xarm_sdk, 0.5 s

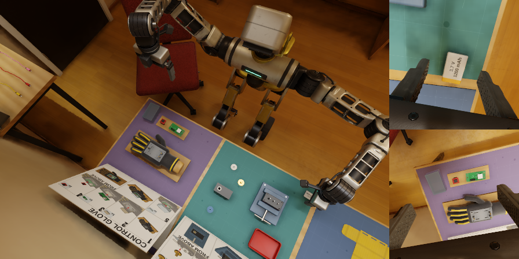R 372 -281 1130, 0 0 -100, 0 100 0, 110. L 421 446 821, 0 0 -100, -100 8 0, 66. Base. Camera 688 130 1778, -26 -25 -93, -52 85 -8
right.set_servo_cartesian([371.8, -280.6, 1130.1, 180.0, 0.0, 180.0])
right.set_gripper_position(850)
left.set_servo_cartesian([421.5, 446.1, 821.5, -180.0, -0.2, -94.8])
left.set_gripper_position(508)
base.move(0.0, 0.0, 0.0)

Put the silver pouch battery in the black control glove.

right.set_servo_cartesian([371.7, -280.6, 1130.1, 180.0, 0.0, 180.0])
left.set_servo_cartesian([420.0, 453.5, 795.8, -179.9, -0.1, -94.6])
left.set_gripper_position(375)
